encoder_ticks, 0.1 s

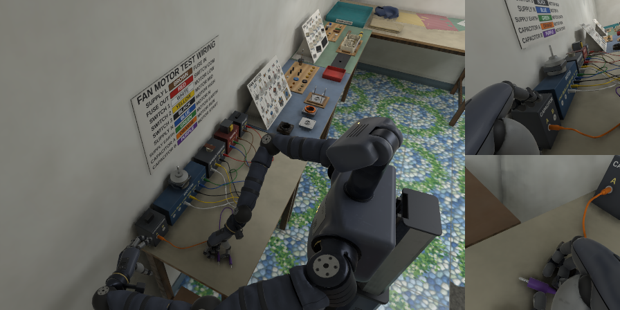R joints 70 19 -114 98 -158 35 -76, 443 88 -3, -19 38 -91, 92 40 -2, 12, tips 17 28 106, 17 66 108, 7 44 74, -10 41 66, -21 39 60. L joints 64 31 -55 29 132 -85 -74, 639 240 152, -16 -58 -80, -44 76 -47, 96, tips 15 12 123, 21 -106 124, 4 -106 125, -13 -107 122, -28 -104 102. Torso joints 730. Camera 188 613 1166, 25 -67 -70, -93 -36 1
2845,2261,748,3161,245,2452,1184,12,17,28,106,17,66,108,7,44,74,-10,41,66,-21,39,60,2779,2406,1418,2379,3545,1083,1202,96,15,12,123,21,-106,124,4,-106,125,-13,-107,122,-28,-104,102,730

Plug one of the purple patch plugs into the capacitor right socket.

2844,2263,748,3163,243,2452,1184,10,17,30,106,17,63,108,6,43,74,-10,41,65,-21,39,60,2779,2407,1418,2379,3545,1083,1202,96,15,12,123,21,-106,124,4,-106,125,-13,-107,122,-28,-104,102,730
